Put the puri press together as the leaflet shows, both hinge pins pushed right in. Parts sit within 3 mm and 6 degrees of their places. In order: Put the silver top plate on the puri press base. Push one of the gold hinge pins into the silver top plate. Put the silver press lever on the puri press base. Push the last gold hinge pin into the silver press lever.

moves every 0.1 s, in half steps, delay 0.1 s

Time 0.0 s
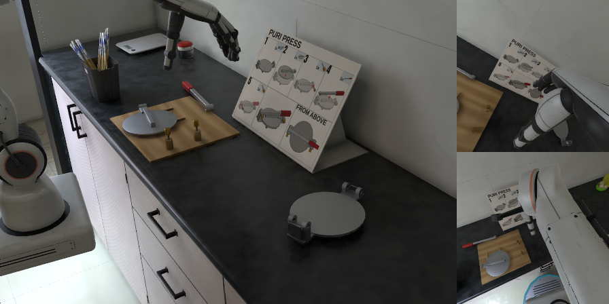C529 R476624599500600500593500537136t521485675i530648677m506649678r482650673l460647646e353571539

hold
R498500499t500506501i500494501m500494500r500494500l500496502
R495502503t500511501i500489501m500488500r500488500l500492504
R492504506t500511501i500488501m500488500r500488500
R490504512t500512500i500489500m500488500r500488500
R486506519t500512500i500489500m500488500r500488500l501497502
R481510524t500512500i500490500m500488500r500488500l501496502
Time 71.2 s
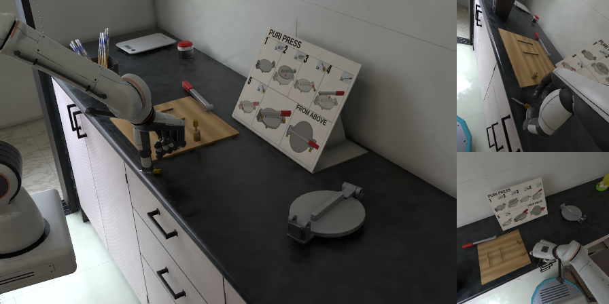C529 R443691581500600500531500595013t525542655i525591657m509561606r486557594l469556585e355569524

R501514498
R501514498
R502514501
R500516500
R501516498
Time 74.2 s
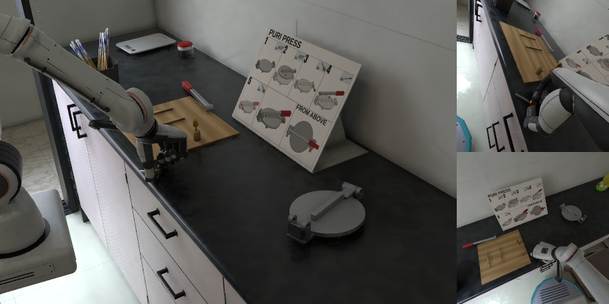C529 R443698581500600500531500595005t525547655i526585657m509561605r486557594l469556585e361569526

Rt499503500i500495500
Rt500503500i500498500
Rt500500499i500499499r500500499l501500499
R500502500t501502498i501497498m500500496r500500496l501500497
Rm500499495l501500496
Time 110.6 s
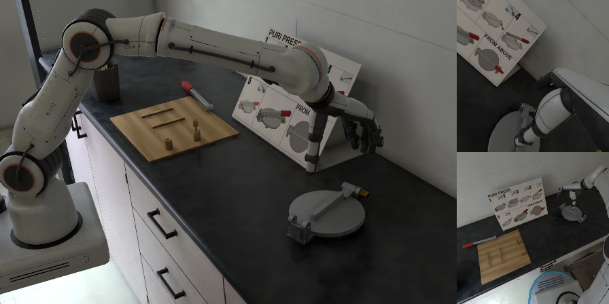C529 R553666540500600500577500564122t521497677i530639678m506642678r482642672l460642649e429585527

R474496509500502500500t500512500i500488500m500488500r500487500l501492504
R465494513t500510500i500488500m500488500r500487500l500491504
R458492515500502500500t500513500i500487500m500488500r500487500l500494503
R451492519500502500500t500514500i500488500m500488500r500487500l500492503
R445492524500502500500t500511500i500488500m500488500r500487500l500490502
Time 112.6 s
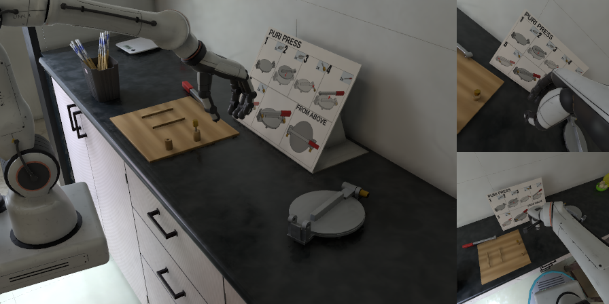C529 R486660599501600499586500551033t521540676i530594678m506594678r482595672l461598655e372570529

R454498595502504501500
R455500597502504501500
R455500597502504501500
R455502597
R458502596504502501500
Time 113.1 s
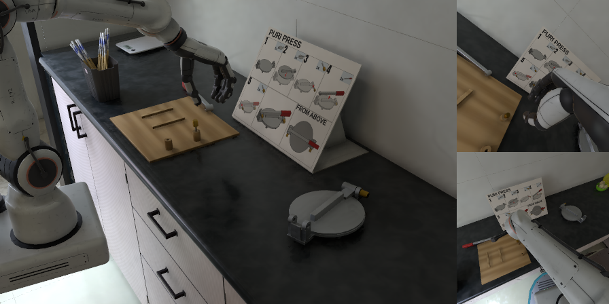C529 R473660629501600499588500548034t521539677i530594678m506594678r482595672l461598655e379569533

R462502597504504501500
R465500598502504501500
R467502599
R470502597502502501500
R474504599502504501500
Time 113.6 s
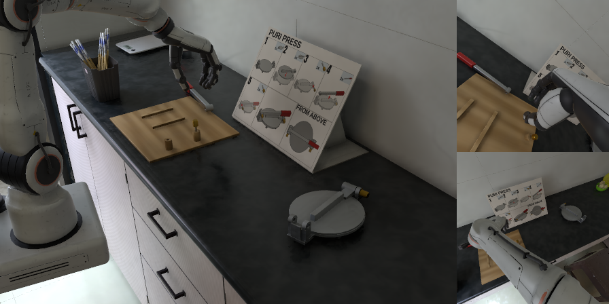C529 R464661657501600499590500544034t521539677i530594678m506594678r482595672l461598655e387571548

R477504602
R483504603504502501500
R491504604504504501500
R497508599
R497512591502502499500
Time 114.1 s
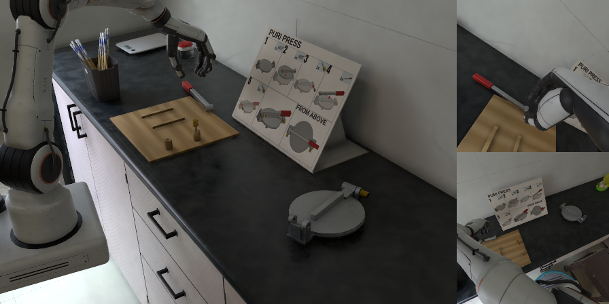C529 R461663686500600499591500541034t521539677i530594678m506594678r482595672l461598655e394579571

R500520581502502499500
R500530571
R501538554
R500542542
R501540527504502499500
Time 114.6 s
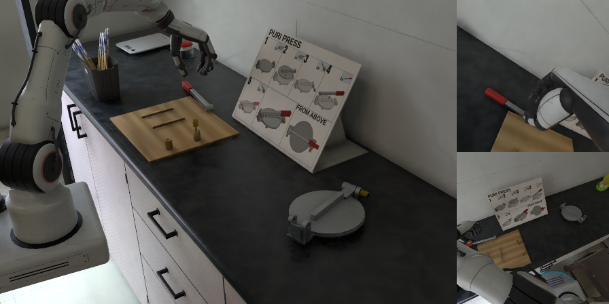C529 R461674702500600499592500540034t521539677i530594678m506595678r482595672l461598655e398591588

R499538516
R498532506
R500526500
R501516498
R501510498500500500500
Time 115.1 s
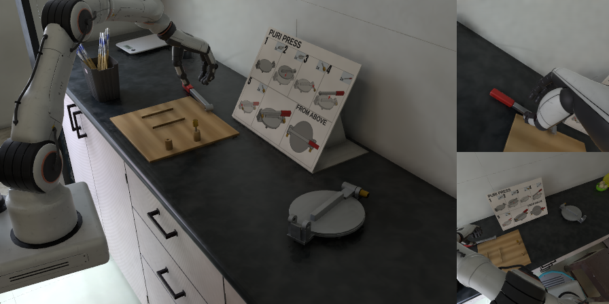C529 R461681704500600500592500540034t521539677i530594678m506595678r482595672l461598655e399594591

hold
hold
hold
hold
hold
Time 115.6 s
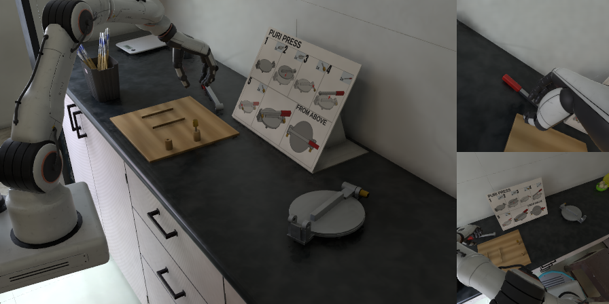C529 R461682704500600500592500540034t521539677i530594678m506595678r482595672l461598655e399594591

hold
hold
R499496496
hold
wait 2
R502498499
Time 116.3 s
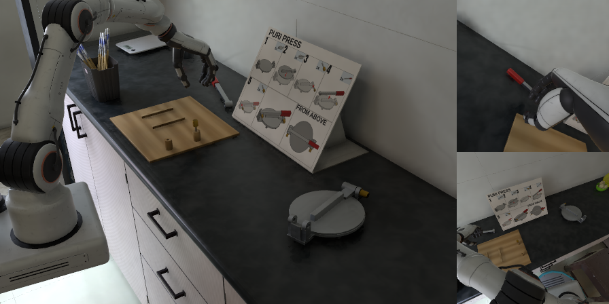C529 R461682704500600500592500540034t521539677i530594678m506595678r482595672l461598655e399594591

R508496502500502500500
R515496506500504500500
R520496510500506500500
R528496512500506500500
R531496515500506500500
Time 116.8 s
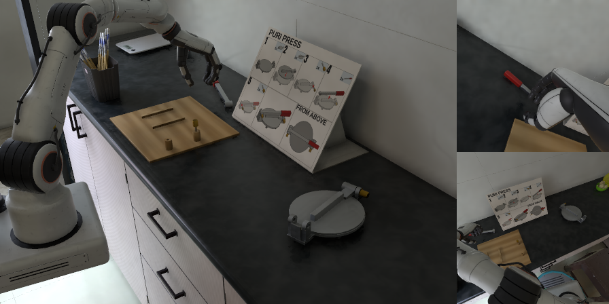C529 R466681707500600499593500536034t521539677i530594678m506595678r482595672l461598655e402598595

R531496515501506498500
R531496515501508498500
R531498515502508499500
R530504517502506501500
R529506517500506500500
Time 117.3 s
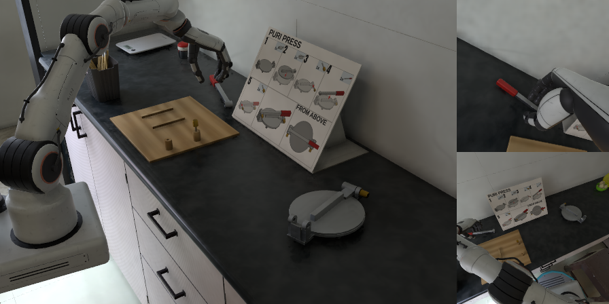C529 R475682712500600499596500530034t521539677i530594678m506595678r482595672l461598655e406608601

R529510515501506498500
R526514512502506499500
R521516508
R511514505
R504508501
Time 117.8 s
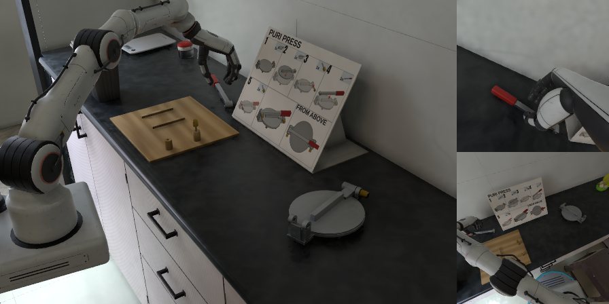C529 R481686715500600500597500526034t521539677i530594678m506595678r482595672l461598655e410618606

hold
R501498498
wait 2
Rt500503500i500498500m500498500r500498500l500497500
R499498498t500503499i500499500m500499500r500497500
R499500498t500508498i500496499m500498499
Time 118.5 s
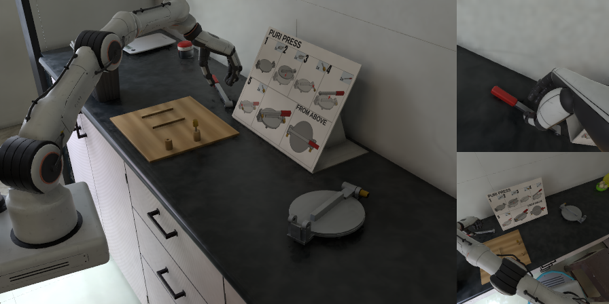C529 R482687715500600500597500526031t522541677i530593678m506593678r482593672l461596655e410618606

R497504497t500501500i500499500m500501500
R497508495t500504500i500497500m500499500
R499510496t501508498i500496499m500498499
R499510496t500498500i500499500m500499500
R499510498i500501501m500499501
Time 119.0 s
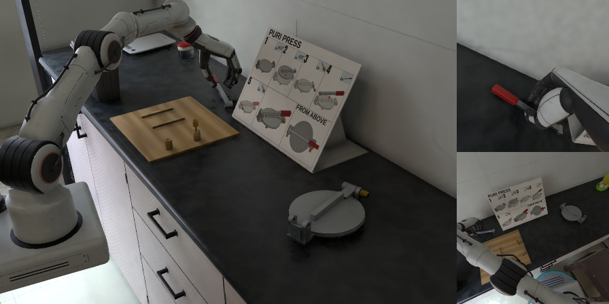C529 R482689715500600500597500526020t522549675i530589677m506592677r482592672l461595655e410618606

R499508498t499493502
R497508497i500501500
R497506497
R499504498
R499504498
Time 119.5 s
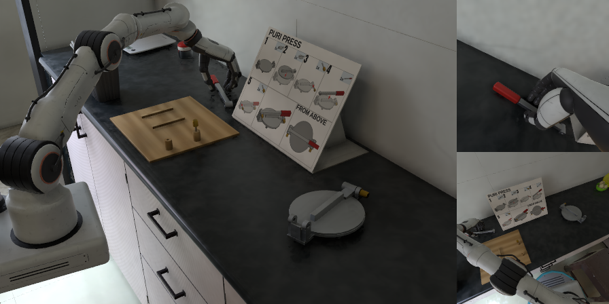C529 R481692715500600500597500526028t521542677i530591678m506591678r482592672l461595655e410618606

hold
hold
hold
Rt500505500i500496500m500494500r500496500l500494500
hold
Rt500505500i500496500m500494500r500496500l500494500
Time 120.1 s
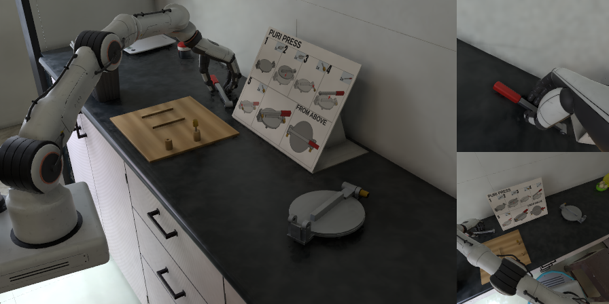C529 R481693715500600500597500526024t521544677i530589678m506588678r482590672l461592655e410618606

Rt500505500i500496500m500494500r500496500l500494500
Rt500505500i500496500m500494500r500496500l500494500
Rt500499500i500495500m500494500r500495500l500494500
Ri500495500m500499499r500495500l500494500
Rt500499499i500495500r500495500l500494500
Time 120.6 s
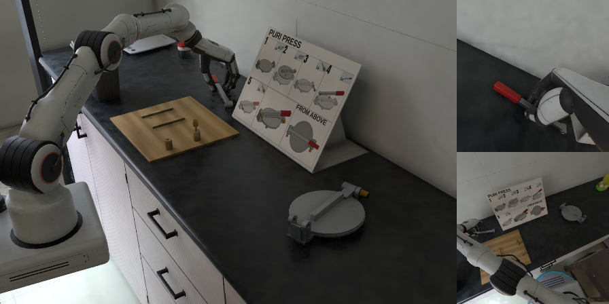C529 R481692715500600500597500526014t521547677i530583678m506581679r482583672l461582655e410618606

Ri500497500r500495500
Rt501508498i500498499m500496499r500494500l500499500
Rt501514497i500496498m500495499
Rt502518495i500494497m500494498r500498499
Rr501497499
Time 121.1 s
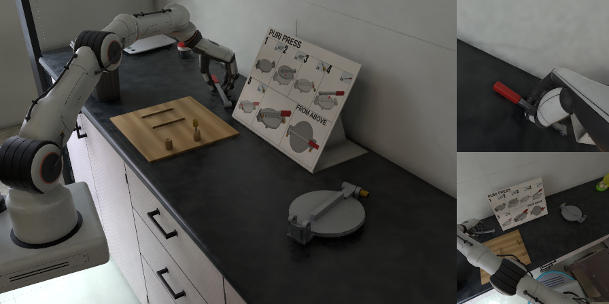C529 R481692715500600500597500526012t521547677i530580678m505580678r482578673l461578655e410618606

Rt501516495i499493497
Ri499492497l500499500
Rt500515496r500497499
hold
hold
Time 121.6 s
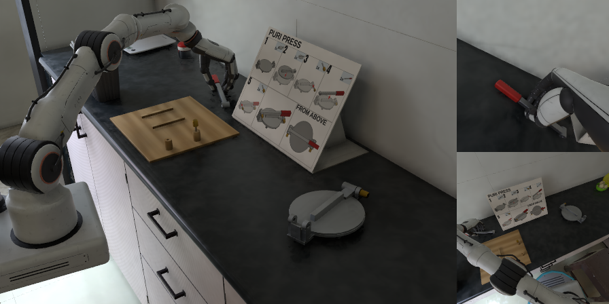C529 R481693715500600500597500526011t522548677i530581678m505579678r482577673l460577655e410618606

R499492496
R499488496
R499482498
R497476497
R493474494
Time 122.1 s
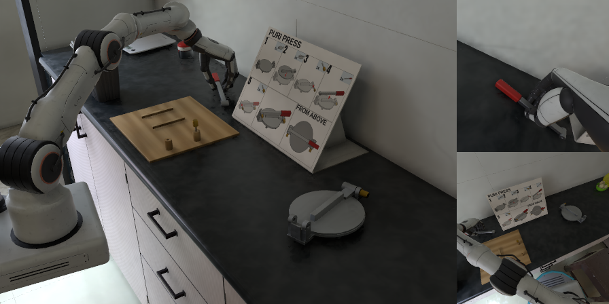C529 R481690715500600500597500526011t522548677i530581678m505579678r482577673l460577655e410618606

R492474491
R492476491
R491478493
R491484493
R493488494
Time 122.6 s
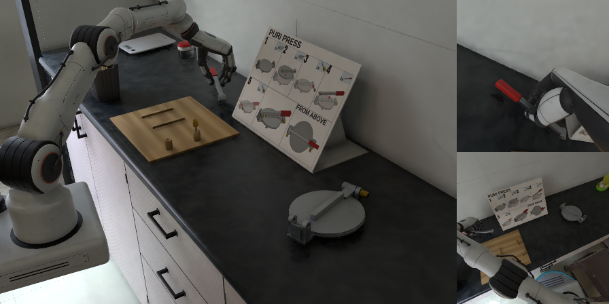C529 R479685714500600500597500526011t522548677i530581678m505579678r482577673l460577655e408614604

hold
hold
hold
R497494495t499515496i500492498m501495498r500497498
R493492494
R490488493
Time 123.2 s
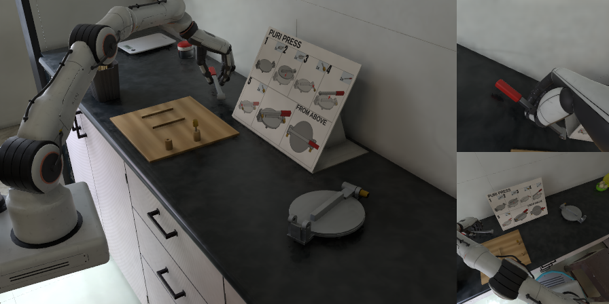C529 R479684713500600500597500526011t522548677i530582678m506579678r482576672l460577655e408612604

R486486490
R484480485498502499500
R480476482
R476474476500502500500
R473470469
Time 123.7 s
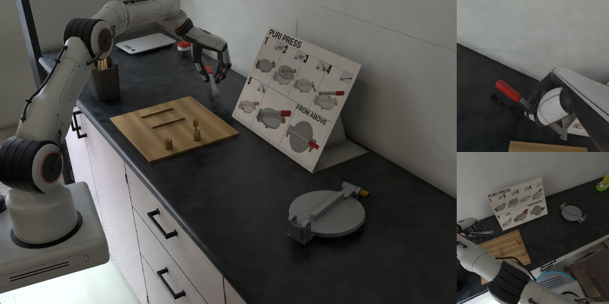C529 R475680710501600500597499525011t522548677i530581678m506579678r482576672l460577655e405606600

R473468463500502500500t498515495r501499499
R473468457499504502500
R473466449498506501500
R473464440498506499500
R478468433500506500500
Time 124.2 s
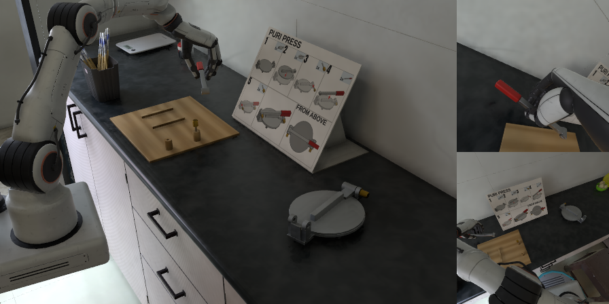C529 R467671697501600500598499521011t522548677i530581678m506579678r483577672l460577655e399592589

R482470426499508502500
R486472417498510501500
R491472408498510501500
R496476405498510501500
R499480404498512501500
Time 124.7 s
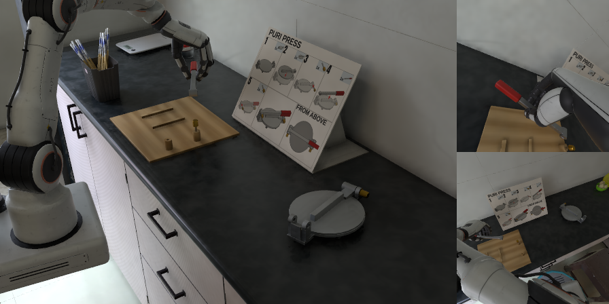C529 R463665677501600501599499513011t522548677i530581678m506579678r483577672l460577655e393579570

R502486405496512501500
R506488406496510501500
R508490407498512501500t497514496r500499500
R511492405498512501500
R515494404498512501500
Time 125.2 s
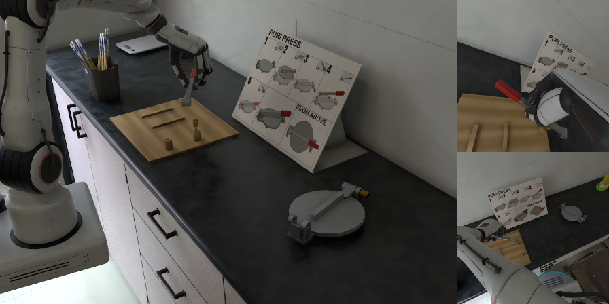C529 R464662652501600501600499502011t522548677i530581678m506579678r482578672l460577655e388572552

R519494406498512499500
R521494406498512499500
R523494407498512501500
R527494408498512501500
R530494409498514499500
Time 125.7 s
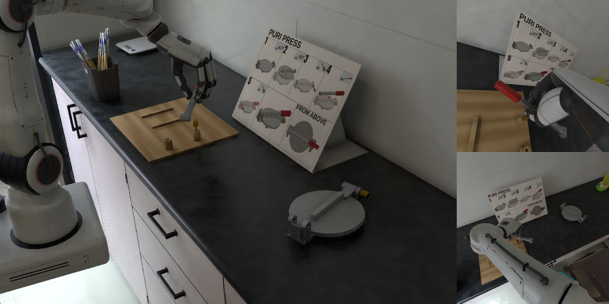C529 R470661624500600501600500490011t521548677i530581678m506579678r482578673l460577655e382569538

R532494409496514499500
R534494412496512499500
R538494413498512499500
R541494414498512499500
R547496416498512499500
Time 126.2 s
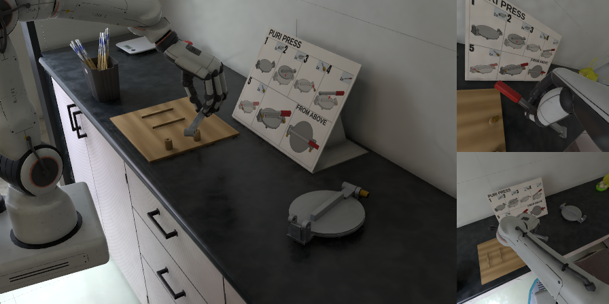C529 R479661602500600501598500480011t521548677i530581678m506579678r482578673l460577655e376569530

R548498420498514499500
R550496421499514498500
R552496421499512498500
R555496424496512499500
R560496428496512499500
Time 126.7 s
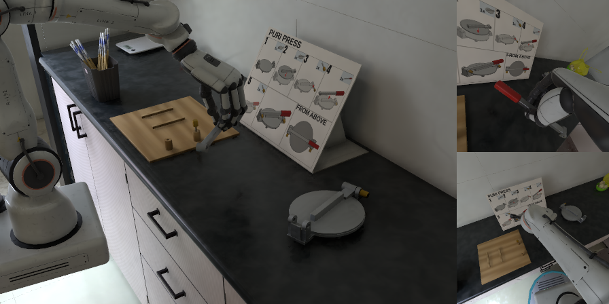C529 R492661580500600501595501469011t521548677i530581678m506579678r482578673l460577655e376569531

R564496431499512498500
R564498431499512498500
R565498433499512498500
R571498435499512498500
R573498436497512497500
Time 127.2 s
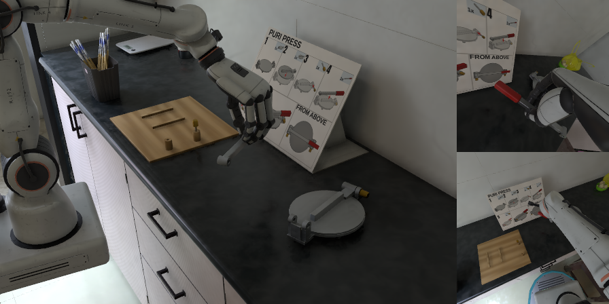C529 R512661559499600501591501457011t521548677i530581678m506579678r482578673l460577655e385569535

R572500437497512497500
R574502438499512498500
R572504439499512498500
R569506441499510498500
R561508449499510496500
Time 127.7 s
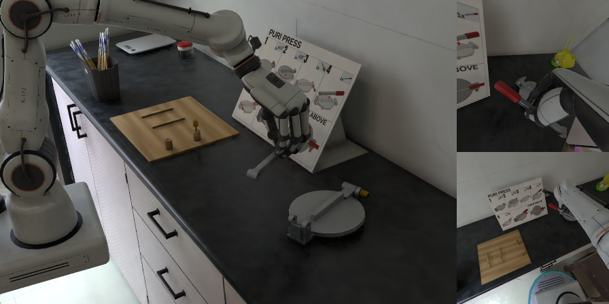C529 R529662544499600500586501449011t521548677i530581678m506579678r482578673l460577655e402572537

R536504469
hold
hold
hold
R500498500498500499500
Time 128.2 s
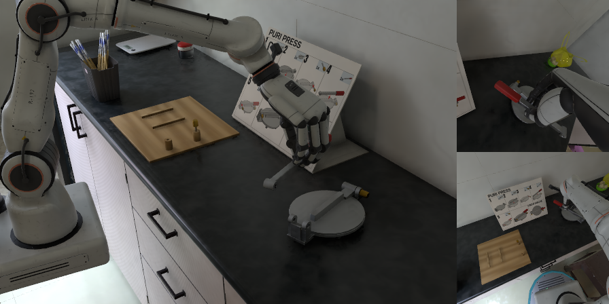C529 R536663539501600500584499446011t521548677i530581678m506579678r482578673l460577655e405573537

Ri499492497m500494497r500497499
R511502491500502500500
R532508474500504500500
R548516464500506500500
R547520466501506498500
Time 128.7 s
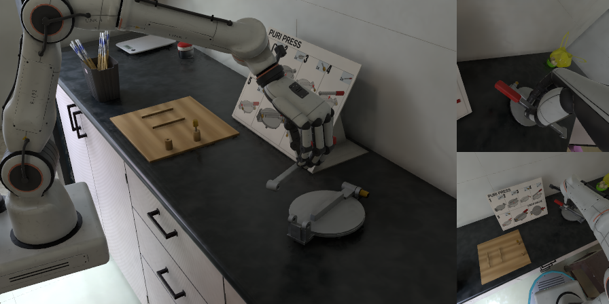C529 R542665534500600499583500444011t521548677i529581678m506579678r482577672l460577655e412576537

R539522472501506498500
R532522476
R528522483499504498500
R522520490
R516518494
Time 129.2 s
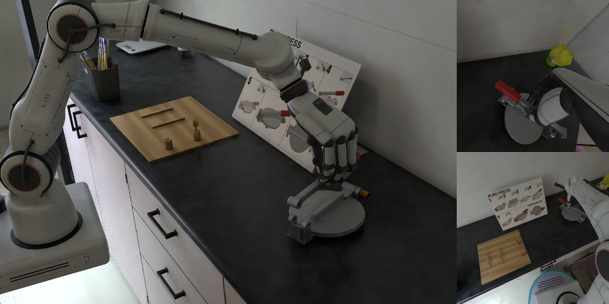C529 R551672529500600499580500440011t521548677i529581678m506579678r482577672l460577655e422580537

R512516495
R507512498
R502506501
hold
R498498499
